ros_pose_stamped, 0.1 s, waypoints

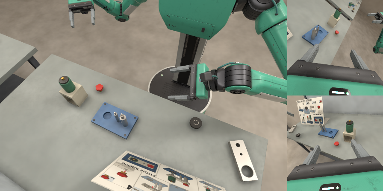R 364 -459 273, 77 49 -41, 52 -85 -4, 90. L 511 62 261, 13 -87 -47, -89 -31 33, 92. Base. Camera 867 151 776, -44 -27 -85, -45 89 -5
right_pose: {position: {x: 0.3641, y: -0.4586, z: 0.2726}, orientation: {x: -0.810, y: -0.215, z: -0.520, w: 0.162}}
right_gripper: {position: 0.0900}
left_pose: {position: {x: 0.5112, y: 0.0616, z: 0.2606}, orientation: {x: 0.744, y: -0.425, z: 0.321, w: 0.403}}
left_gripper: {position: 0.0920}
base: {forward: 0.0000, left: 0.0000, turn_left: 0.000}

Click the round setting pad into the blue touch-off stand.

right_pose: {position: {x: 0.4162, y: -0.4086, z: 0.2575}, orientation: {x: -0.817, y: -0.221, z: -0.508, w: 0.162}}
left_pose: {position: {x: 0.5217, y: 0.1101, z: 0.2388}, orientation: {x: 0.804, y: -0.359, z: 0.334, w: 0.337}}
base: {forward: 0.0000, left: -0.0001, turn_left: 0.000}
